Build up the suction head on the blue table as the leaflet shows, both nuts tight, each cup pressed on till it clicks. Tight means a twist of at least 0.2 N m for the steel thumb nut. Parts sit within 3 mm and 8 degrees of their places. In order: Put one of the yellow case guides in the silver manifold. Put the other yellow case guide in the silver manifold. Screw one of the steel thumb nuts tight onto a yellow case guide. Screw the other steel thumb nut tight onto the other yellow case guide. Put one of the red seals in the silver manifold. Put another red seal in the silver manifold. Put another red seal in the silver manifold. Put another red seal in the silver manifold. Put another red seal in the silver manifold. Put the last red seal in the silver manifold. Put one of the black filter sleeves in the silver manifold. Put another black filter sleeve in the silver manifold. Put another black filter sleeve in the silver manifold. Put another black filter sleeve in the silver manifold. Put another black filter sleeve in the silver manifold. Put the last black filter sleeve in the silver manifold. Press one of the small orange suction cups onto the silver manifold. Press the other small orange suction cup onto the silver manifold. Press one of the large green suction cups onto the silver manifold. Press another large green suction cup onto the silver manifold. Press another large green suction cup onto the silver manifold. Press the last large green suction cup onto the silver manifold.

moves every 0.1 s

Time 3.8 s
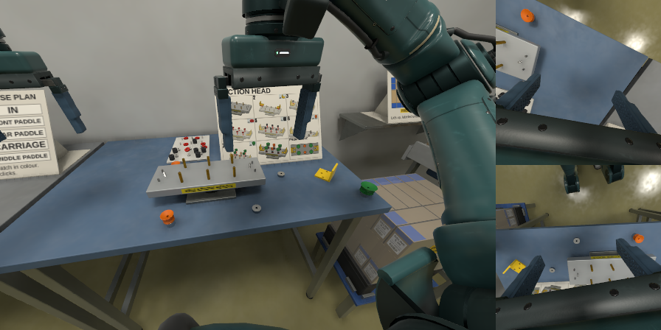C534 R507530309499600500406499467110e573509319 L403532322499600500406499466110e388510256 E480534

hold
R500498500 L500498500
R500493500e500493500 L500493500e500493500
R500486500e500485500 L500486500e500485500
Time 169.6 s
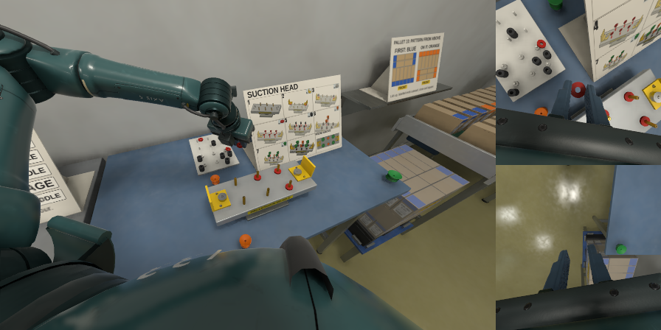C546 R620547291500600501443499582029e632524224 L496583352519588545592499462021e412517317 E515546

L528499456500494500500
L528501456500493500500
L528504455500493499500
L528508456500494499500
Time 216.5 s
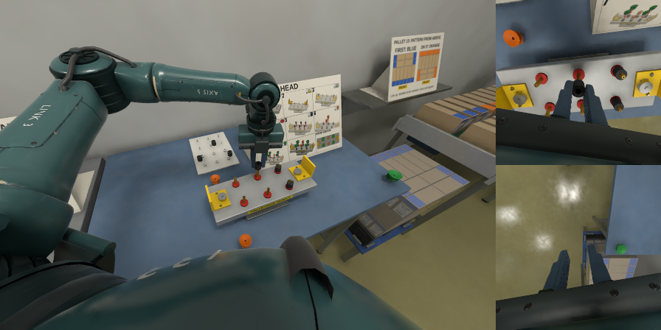C546 R620547291500600501443499582029e632524224 L508589337501600500600499504018e434527326 E515546

L500505500
hold
hold
hold
L500501500
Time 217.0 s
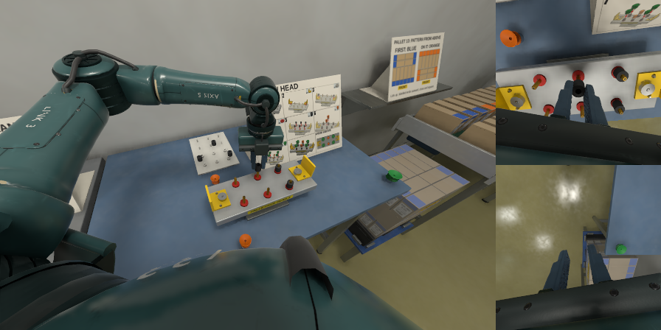C546 R620547291500600501443499582029e632524224 L508591337501600500600499504018e434527326 E515546

L500502500
L500503500
L500504501
L500505501
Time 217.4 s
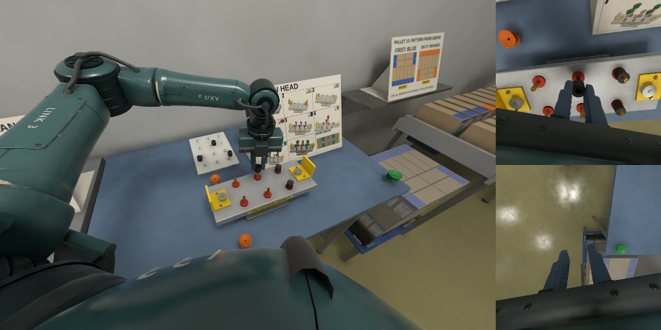C546 R620547291500600501443499582029e632524224 L508592337501600500600499504018e434528326 E515546

L500505500
L500504500
hold
hold
hold
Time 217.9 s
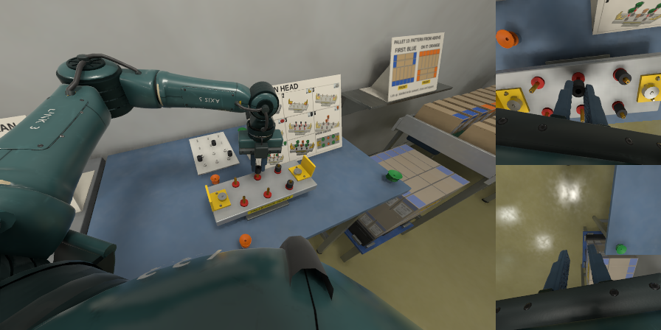C546 R620547291500600501443499582029e632524224 L508593337501600500600499504018e434529326 E515546

L500507501
L500514501
L500514501
L500510501
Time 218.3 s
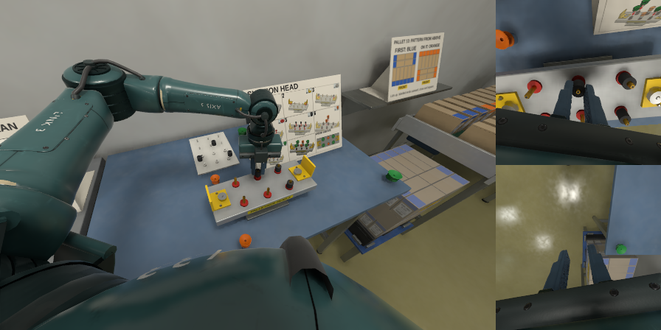C546 R620547291500600501443499582029e632524224 L508597337501600500600499504018e434531326 E515546

L500507501
L500504501500500500514
L499501501500500500511
hold
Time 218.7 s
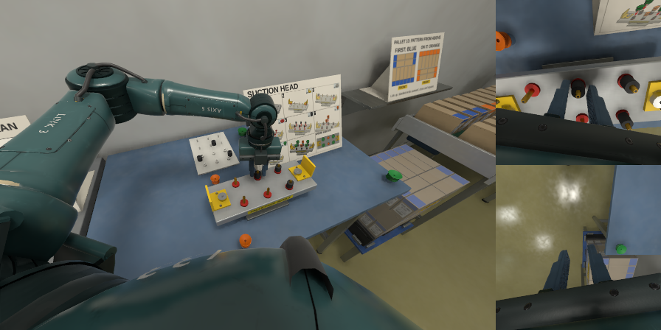C546 R620547291500600501443499582029e632524224 L508600337501600500600499504029e434532326 E515546

hold
hold
hold
L500491500
L500481500
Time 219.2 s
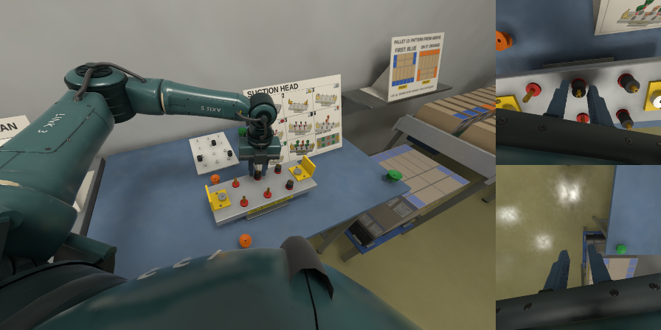C546 R620547291500600501443499582029e632524224 L507598337501600500600499504029e434531326 E515546

L496475502
L489474507500501500500
L476481515
L464490522500502500505e470494492
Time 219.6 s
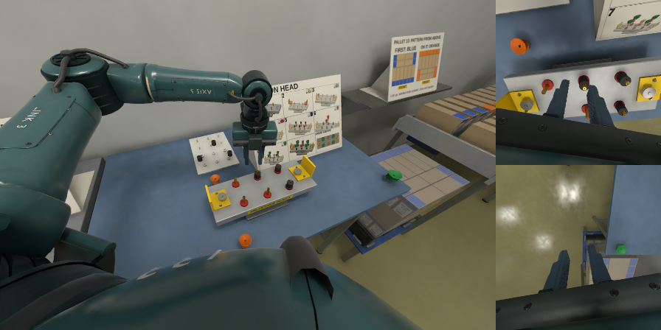C546 R620547291500600501443499582029e632524224 L504589339501600500600499503029e429527325 E515546

L458499526
L457504528500502500500
L457508527500502500497
L457510527
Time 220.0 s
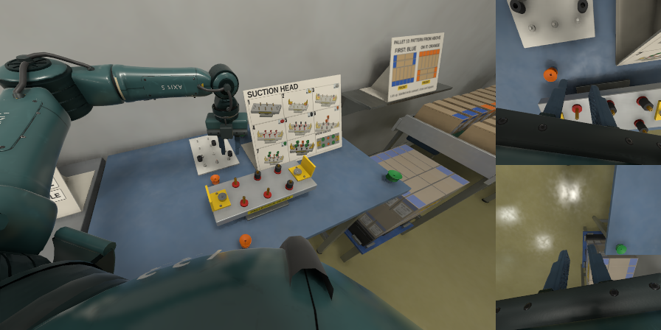C546 R620547291500600501443499582029e632524224 L486589351501600500600499501034e415528321 E515546

L457513527500501501500
L458516526500502501500
L459518526500502500500
L461521525
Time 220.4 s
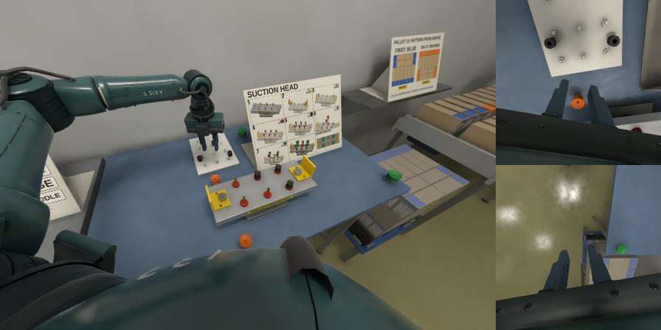C546 R620547291500600501443499582029e632524224 L465596364501600499600499498031e407533317 E515546

L464523524500501500500
L468526521500502500500
L479524514e500506499
L490519507
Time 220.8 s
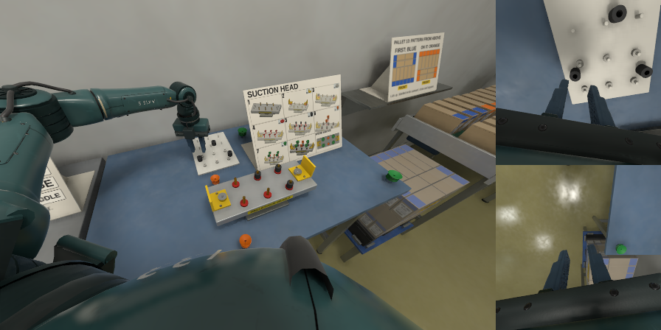C546 R620547291500600501443499582029e632524224 L452606372501600499600499496031e405537316 E515546

L497510503
L499503500
hold
hold
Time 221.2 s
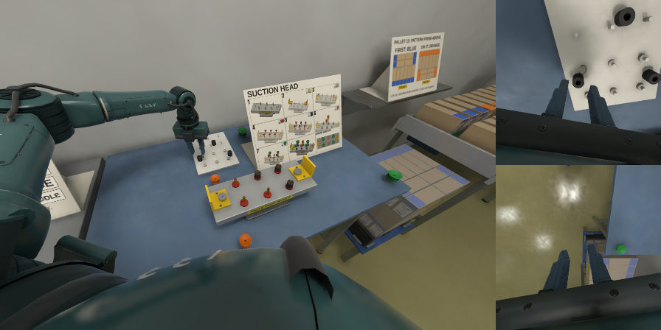C546 R620547291500600501443499582029e632524224 L451609373501600499600499496031e405537316 E515546

L500508500
L500517499
L500517499
L500512500
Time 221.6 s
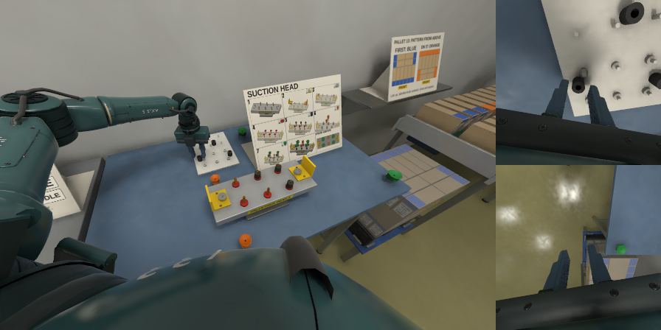C546 R620547291500600501443499582029e632524224 L451614373501600499600499496031e406540316 E515546

L500507500
hold
L500501500
L500500500500500500469
